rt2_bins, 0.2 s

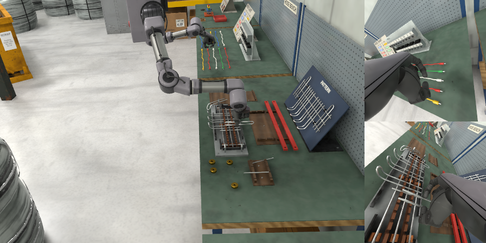R 403 -481 99, 0 0 -100, 40 92 0, 12, tips 15 26 109, 22 61 110, 5 45 63, -12 43 56, -28 40 51. L 420 439 192, 0 0 -100, -86 -50 0, 2, tips 15 -34 108, 22 -59 109, 5 -43 74, -11 -40 66, -27 -38 60. Base. Camera 51 -1788 955, 5 85 -52, 99 -10 -7

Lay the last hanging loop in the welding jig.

0 112 101 121 128 127 141 255 128 128 128 128 128 128 128 128 128 128 128 128 128 128 128 128 128 128 128 128 128 250 128 128 128 128 128 128 128 128 128 128 128 128 128 128 128 128 128 128
